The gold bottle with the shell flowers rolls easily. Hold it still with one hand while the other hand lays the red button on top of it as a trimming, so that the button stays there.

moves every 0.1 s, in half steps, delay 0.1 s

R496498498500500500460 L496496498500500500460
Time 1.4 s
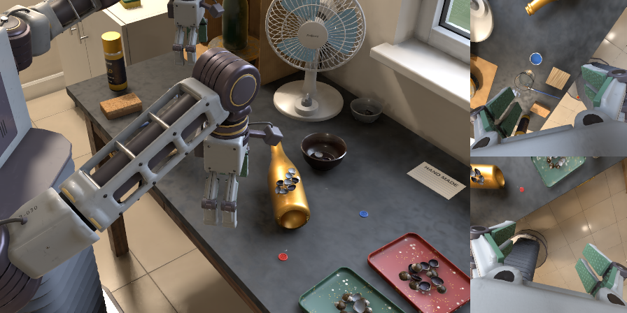C540 R495664424500600500485500401112e418644370 L473673561500600499485499401112e406659624

R501504503501500498460 L504502497500504500460
R509516509499500497460e500492504 L514508494500512500460
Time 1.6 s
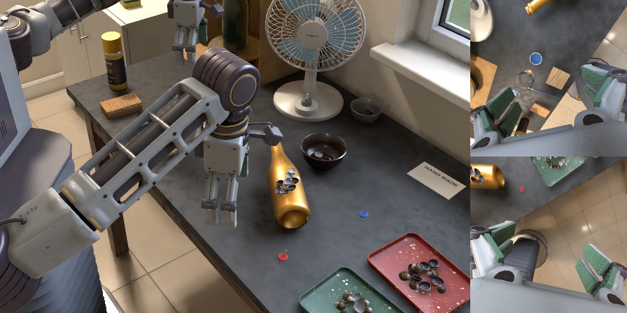C540 R495665425500600500485500401105e419644370 L473673561500600499484499401106e406659624

R519534519498500495460e502480510 L527520491500522500460
R526546527499500493460e506484514 L540528489500530500500
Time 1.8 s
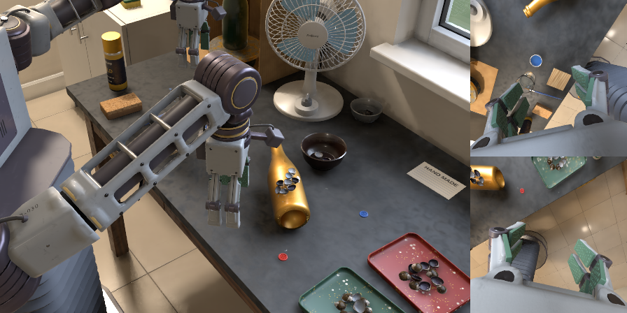C540 R497668427502600499485500401068e419642371 L476675561500600499476499403068e408659623

R528554533500500491472e513506518 L545534487500534500500
R530556534500500491500e519516524 L548534486501534498500
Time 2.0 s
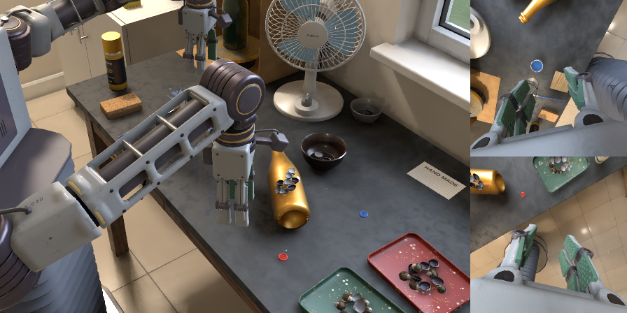C540 R501674430505600499485500401041e420642372 L481679560499600499464499407066e412661621

R531558532498500490500 L546534486501534498500
R531556532498500490500 L545534487501536498500
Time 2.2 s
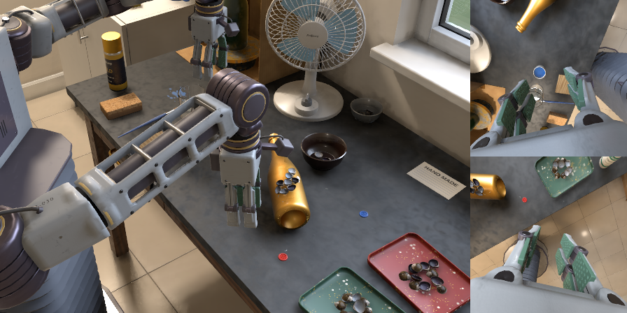C540 R504681434507600498485500401040e421644375 L486684558499600500453499412066e415662619

R530554534498500490500 L547534488499536497500
R530556534500500491500 L547532488499536497500
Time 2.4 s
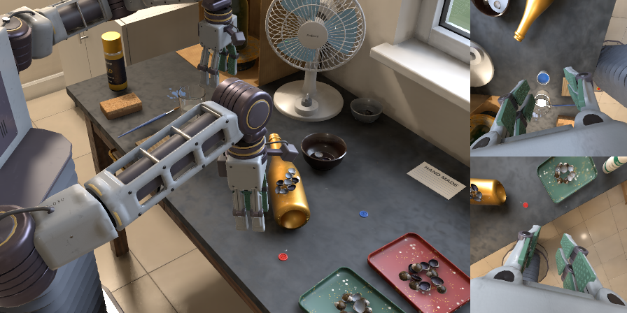C540 R508687438510599498485499401040e423646377 L492688557499600499442499419066e418664617

R532556534500500491500 L545532487501534498500
R531556532498500490500 L546534486501534498500
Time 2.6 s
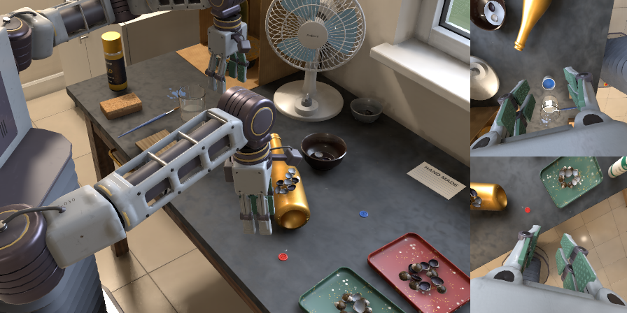C540 R511693441513599498485500401040e425649380 L497691556499600500432499427066e421665614

R530556534499500488500 L546534486501536498500
R531556532499500488500 L545534487501536498500
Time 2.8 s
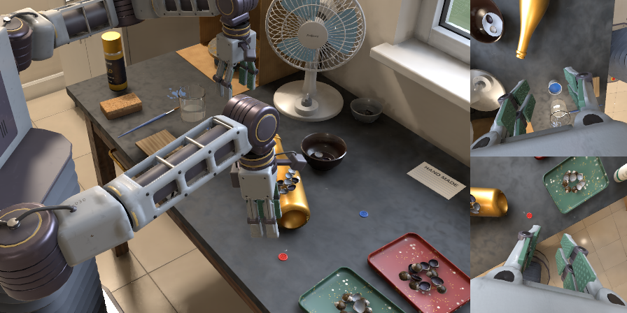C540 R515700445517599497484500401040e427651384 L502696555499600500422499437066e424667611

R528556533498500490500 L542534488499534497500
R529558531498500490500 L540534489498534499500
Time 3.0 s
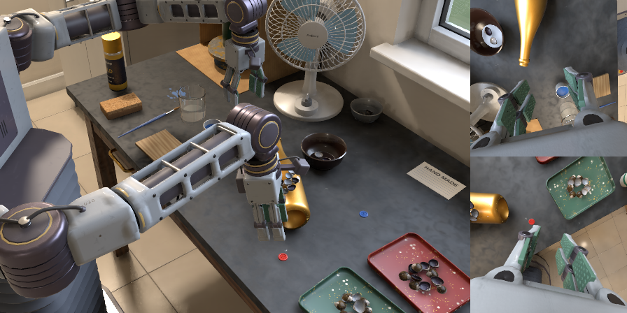C540 R518706449520598496485499401040e428654387 L507700554499600500415499447066e427668609

R527560530500500491500 L537532490501534498500
R526560527500500491500 L535534489501536498500
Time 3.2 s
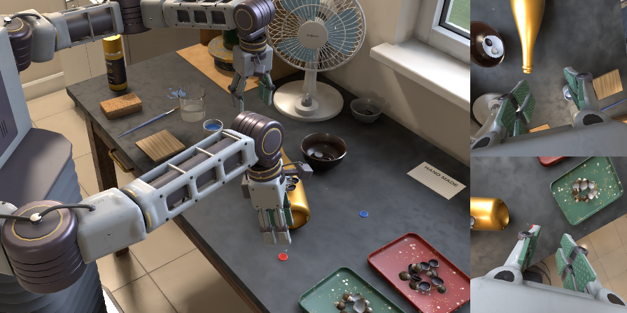C540 R522713452523597496485500401040e430657391 L511704553499600500409499459066e429669606

R523562525500500491500 L540544489501534498500e524510472
R523562525499500493500 L547558488499530497500e526512468
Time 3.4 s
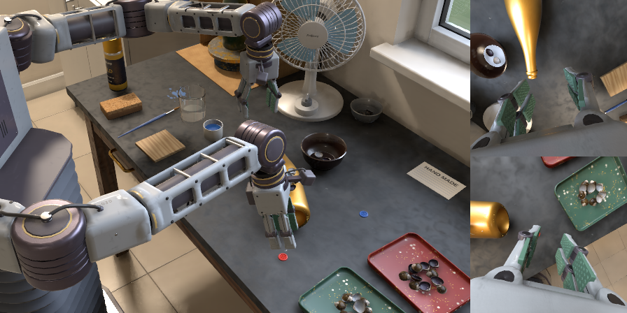C540 R525720455525597496484500401040e431660394 L516709552499600500404499471066e431670604

R519558524498500495500 L547566488499526497500
R517552520500500496500 L540566489501522498500
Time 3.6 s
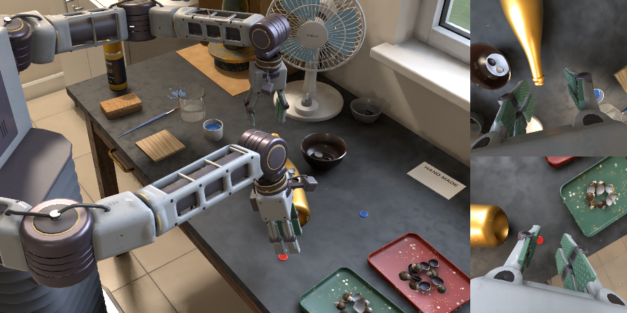C540 R527727458526596495484499401040e432663399 L521716551499600500402499481066e434672600

R511540513500500496500 L527554491501516498500
R505526507500500496500 L514532494499510497500
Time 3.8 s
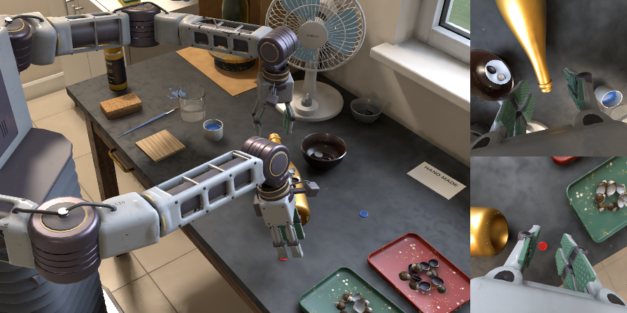C540 R529732460528596495484499401040e432665402 L525723550499600500401499487066e436674597

R500510504 L505516496499506497500
hold
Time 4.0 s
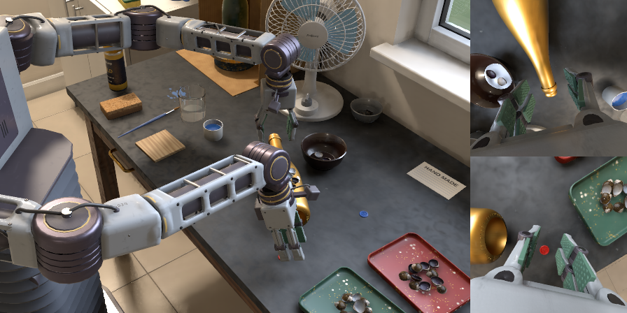C540 R529733460529596495484500401040e432666402 L525725550500600500401500490066e436675597

hold
R497498496
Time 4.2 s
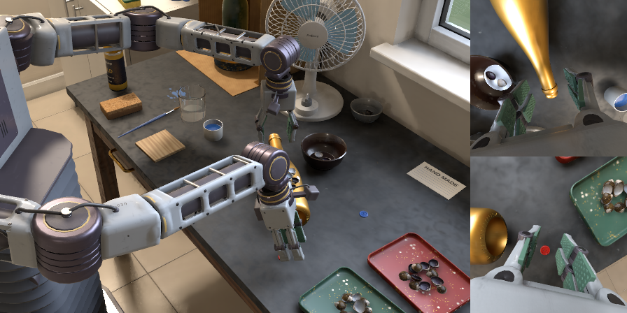C540 R529733460529596495484500401040e432666402 L525725550500600500400500490066e436675597

hold
hold
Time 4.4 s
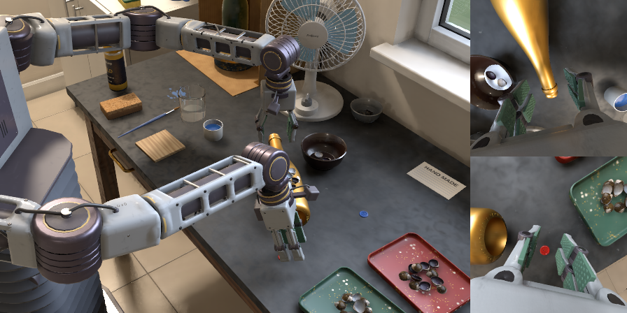C540 R529734460529596495484500401040e432666402 L525725550500600500400500490066e436675597

R495494497 L496492498
hold
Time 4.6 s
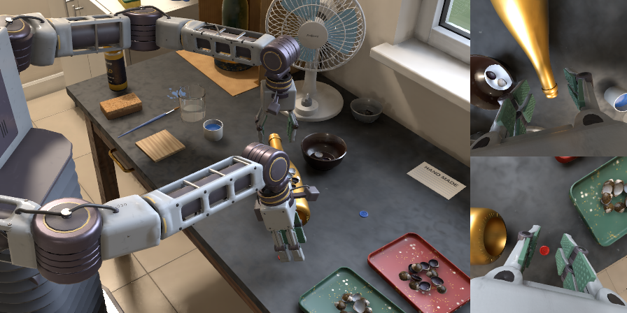C540 R529733460529596495484500401040e432666402 L525725550500600500401500490066e436675597

hold
hold
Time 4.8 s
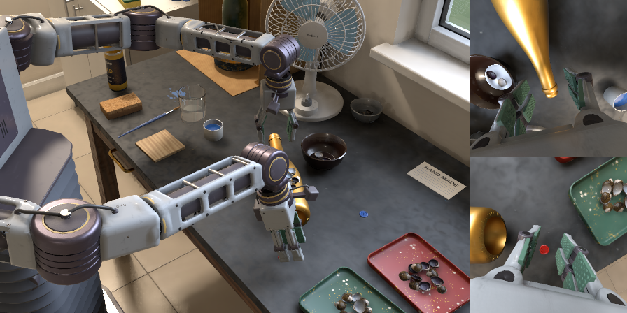C540 R529733460529596495484500401040e432666402 L525725550500600500401500490066e436675597

L498496499500500500490
R496500498 L499500497
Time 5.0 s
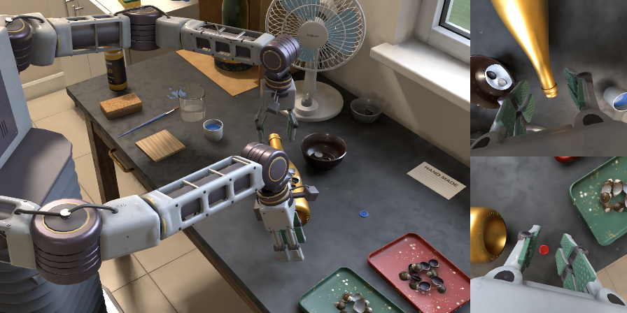C540 R529733460529596495484500401040e432666402 L525725550500600500401500490062e436675597

R496502498 L499502497502498501500
R497502496 L498506499
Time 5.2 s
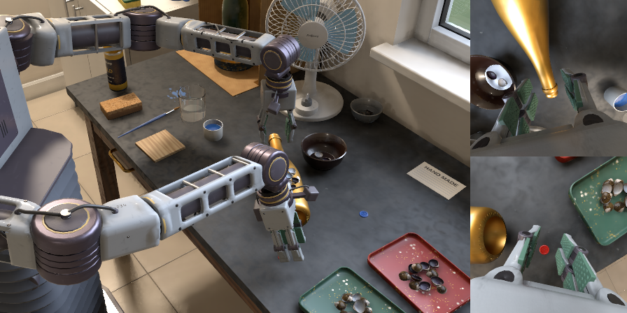C540 R529734460529596495484500401040e432666402 L526726550500600500401500489056e436675597

R498502499 L498506499
R498502499 L498506499
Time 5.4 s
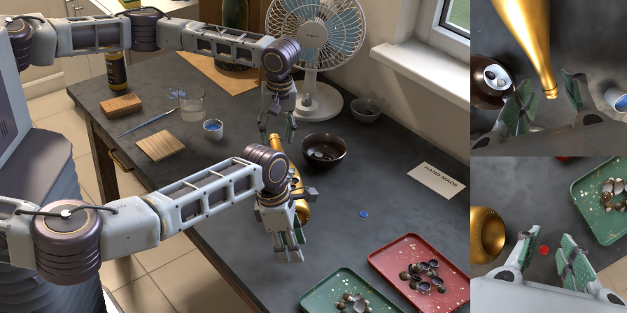C540 R529734460529596495484500401040e432667402 L526727550500600500401500489056e436675596

R496502500 L499504497
R496502498 L499504497
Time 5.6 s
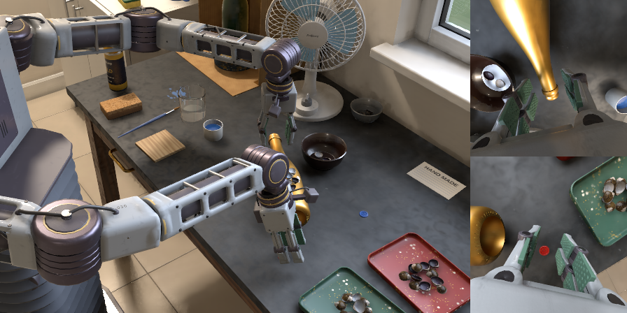C540 R529735460529596495484500401040e432667402 L526728550500600500401500489056e436676596

R496502498 L497506496
R498502499 L499506497
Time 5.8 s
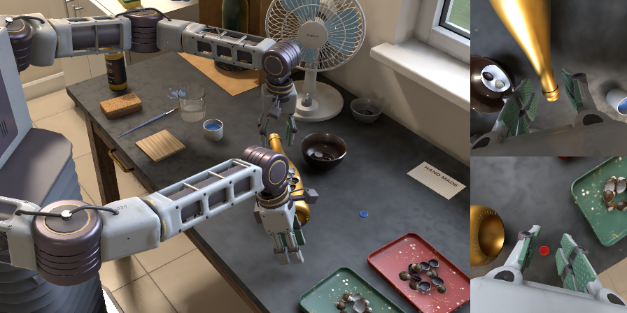C540 R529735460529596495484500401040e432667402 L526729550500600500401500489056e436676596

R496502498 L499506497
R496502498 L499504497
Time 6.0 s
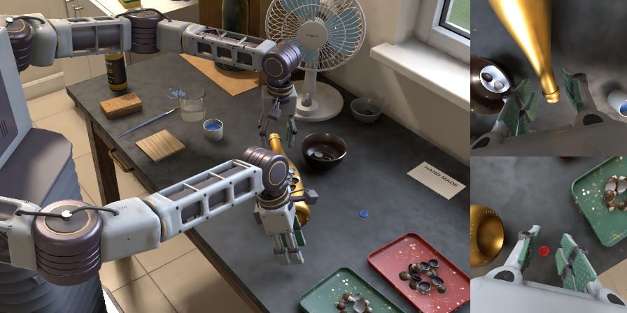C540 R529736460529596495484500401040e432667402 L526730550500600500401500489056e436677596

R496502498 L499504497
R498502499 L498506499
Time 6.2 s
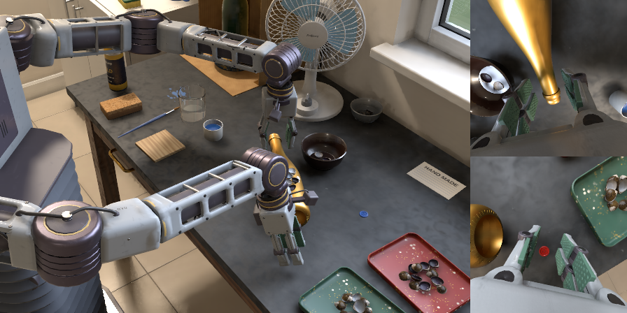C540 R529737460529596495484500401040e432668402 L526730549500600500401500489056e437677595

R496502498 L496506498
R496502498 L496504498
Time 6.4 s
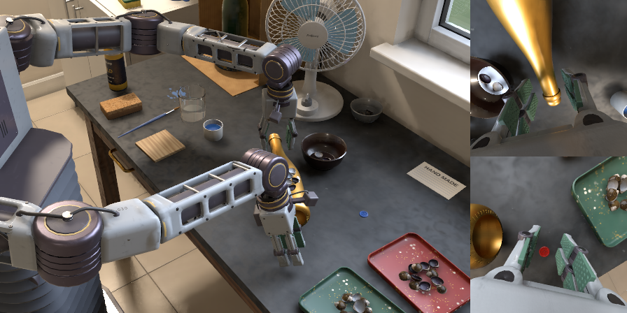C540 R529737460529596495484500401040e432668402 L526732549500600500401500489056e436677595

R496502498 L498502499
R498504499 L498502499
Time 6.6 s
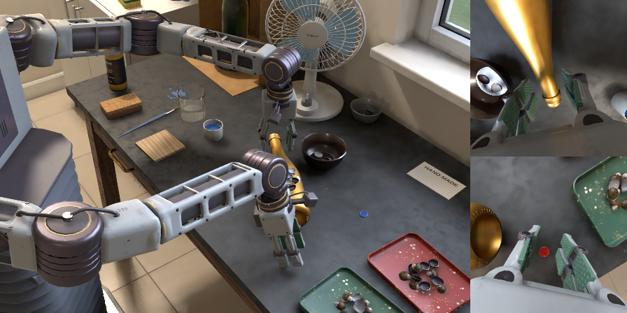C540 R529738460529596495484500401040e432668402 L526732549500600500401500489056e436677595

R498504499
R496502498 L498498499
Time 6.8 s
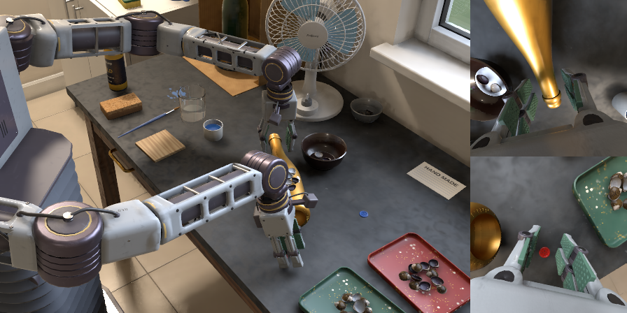C540 R529738460529596495484500401040e432669402 L526733549500600500401500489056e436678595

R496496498 L498496499
hold
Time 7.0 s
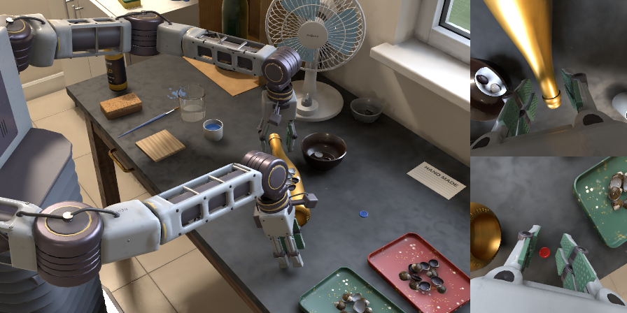C540 R529738460529596495484500401040e432669402 L526733549500600500401500489056e436678595

hold
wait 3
R497496496500502500475 L496496498500500500472
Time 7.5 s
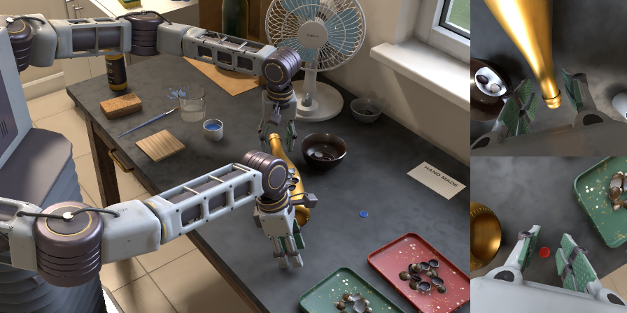C540 R529738460529596495484500401040e432669402 L526733549500600500401500489056e436678595

hold
hold
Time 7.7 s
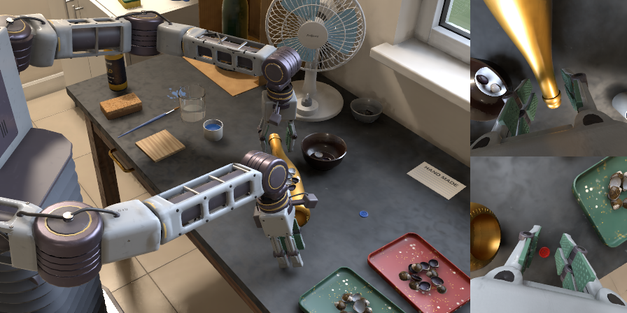C540 R529738460529596495483500401024e432668402 L526733549500600500401500489056e436678595

L498496499
hold
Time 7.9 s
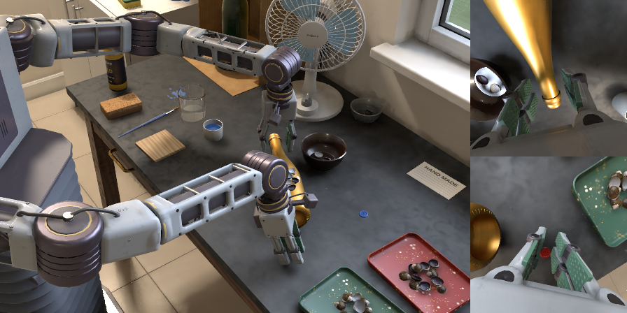C540 R529738460529596495483500401021e432668402 L526733549499600500401500489044e436678595

hold
R498498499501500498493
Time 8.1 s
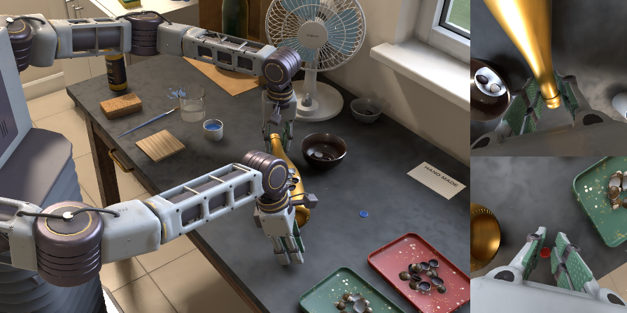C540 R529738460529596495483500401021e432668402 L526733550499600500401500489035e436678595

R498498499501500498504
hold
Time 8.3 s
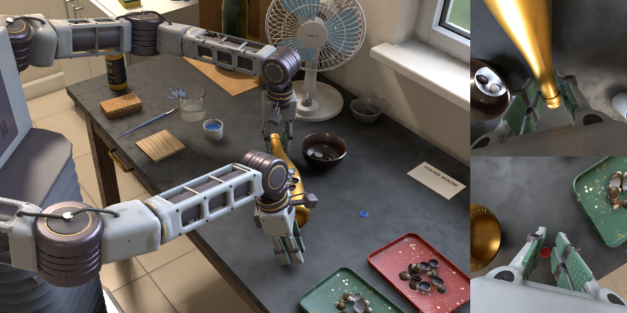C540 R529738460529596495483500401021e432669402 L526733550500600500401500489035e436678595

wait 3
R497484501500502500500
R497464501501504498500
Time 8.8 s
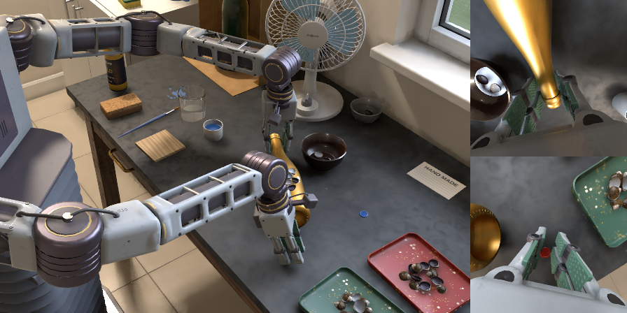C540 R529738460529596495483500401021e432668402 L526733550499600500401500489035e436678595

R499434506502512496500
R501412512505520496500
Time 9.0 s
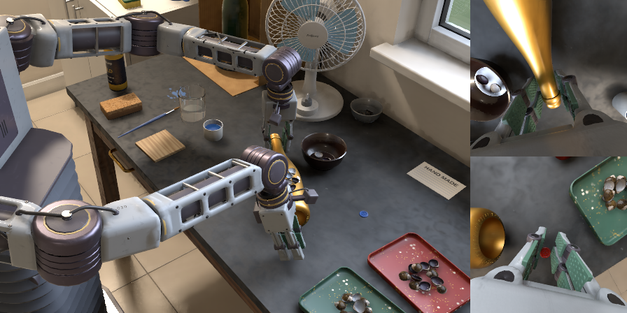C540 R529732460530595495479501402021e432665401 L526733550499600500401499489035e436678595

R504402522505526494500
R507412531505530491500
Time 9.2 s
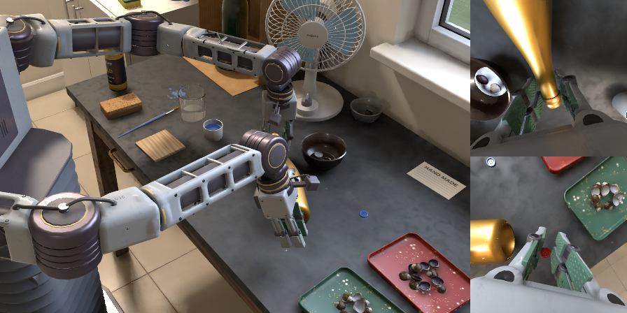C540 R530721463532595494470504405021e433661403 L526733549500600500401500489035e436678595

R509432548505532491500
R512452563505532491500
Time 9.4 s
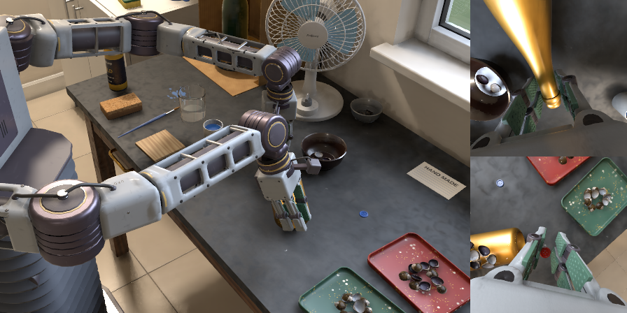C540 R531714467534594492459506409021e434658408 L526733549500600500401500489035e436678595

R515478571504526493500
R514496568504520493500
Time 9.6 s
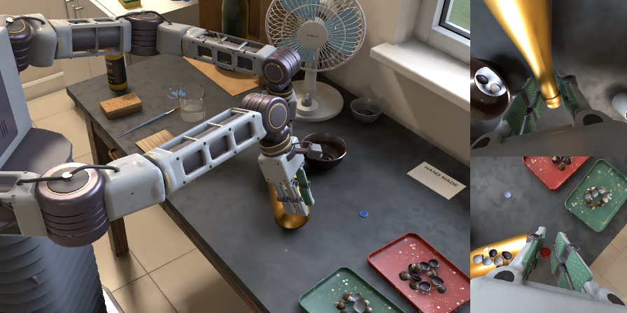C540 R533711475535593489450509414021e434656418 L526733550500600500401500489035e436678595

R510506550503512495500
R505504530502508496500
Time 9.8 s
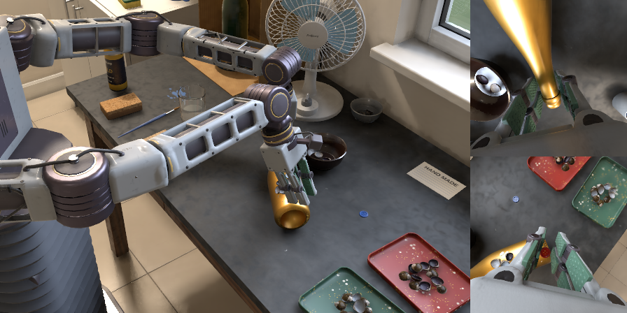C540 R534712482535593488446510417021e434657426 L526733550499600500401499489035e436678595

R502500510
hold
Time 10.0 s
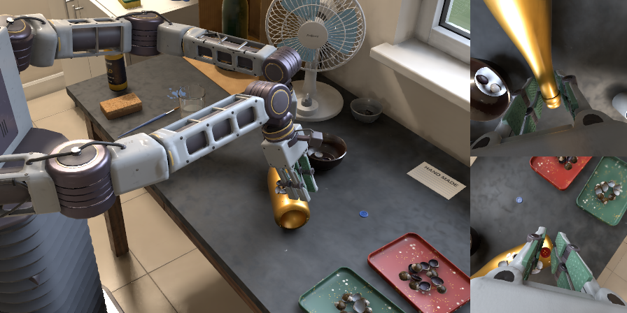C540 R535713483536593488444511418021e434657429 L526733550499600500401500489035e436678595

hold
hold
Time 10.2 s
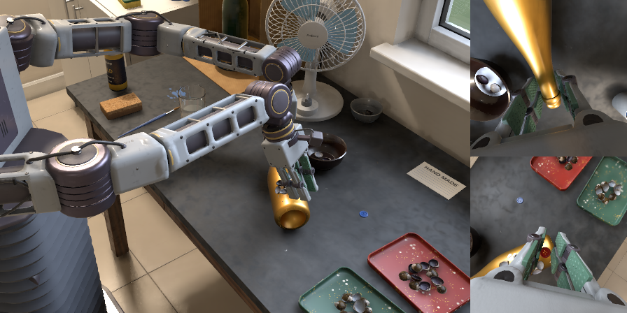C540 R535713483536593488445511418021e434657429 L526733550500600500401500489035e436678595

hold
hold
R496496500
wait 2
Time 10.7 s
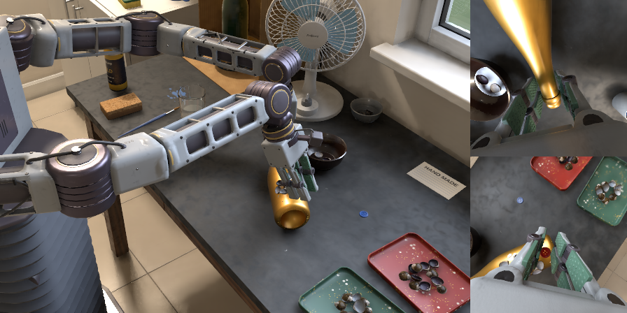C540 R535713484536593488445511418021e434657429 L526733550499600500401500489035e436678595

hold
R495498497499500497500
R493502496
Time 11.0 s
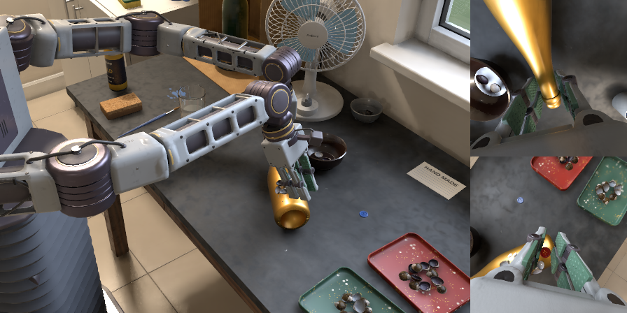C540 R535713484536593488445511418021e434657428 L526733550499600500401500489035e436678595

R492506498
R492508498
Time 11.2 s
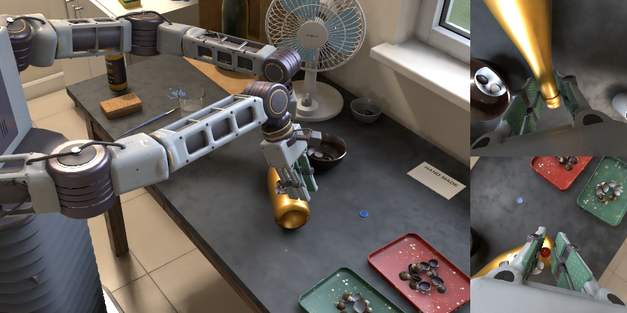C540 R535713483537592488445511417021e434658428 L526733550499600500401500489035e436678595

R492506498
R493506496
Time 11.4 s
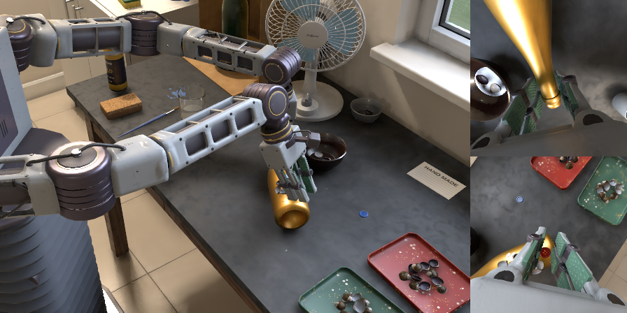C540 R534715484537592488445511417021e434658427 L526733550499600500401500489035e436678595

R493506496
R495504497
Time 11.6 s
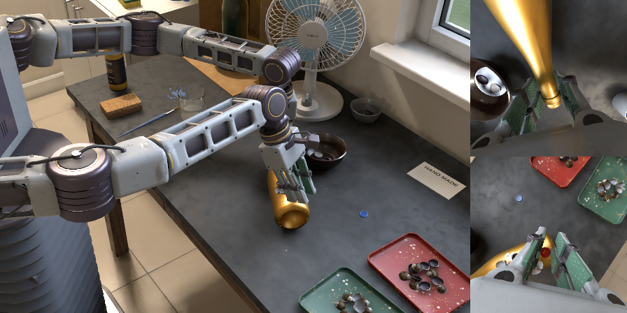C540 R534716483537592488445511417021e434659426 L526733550499600500401500489035e436678595

R494502499
R494502499
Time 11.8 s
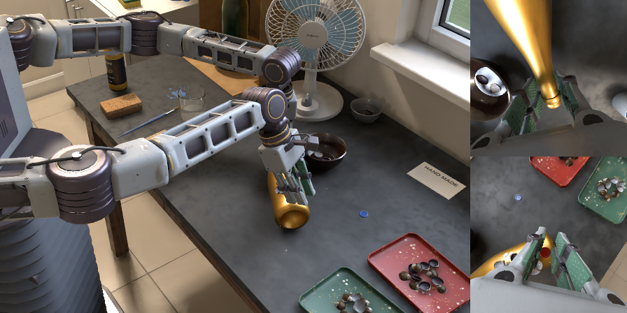C540 R534716483537592488445511417021e434659426 L526733549499600500401500489035e436678595

R496502498
R497502496
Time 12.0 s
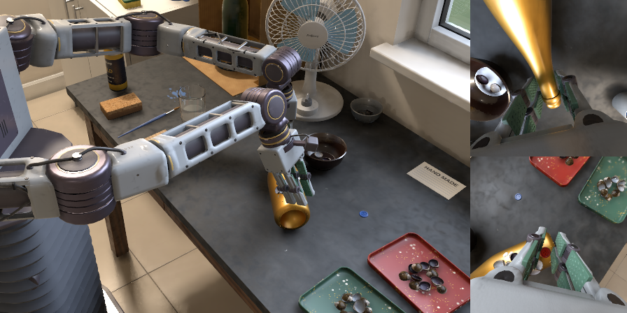C540 R534717484537592488445511417021e434659426 L526733549499600500401500489035e436678595

R496502498
R496502498
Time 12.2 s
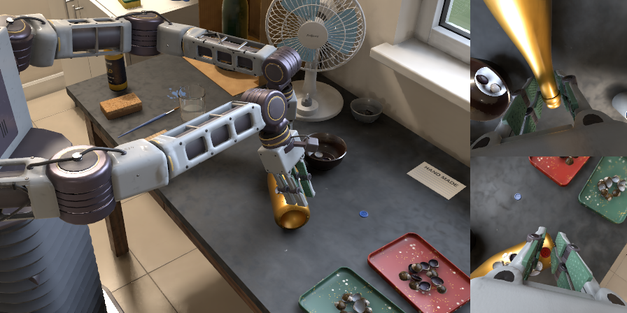C540 R534717483537592488445511417021e434659426 L526733549500600500401500489035e436678595

R496496498
hold
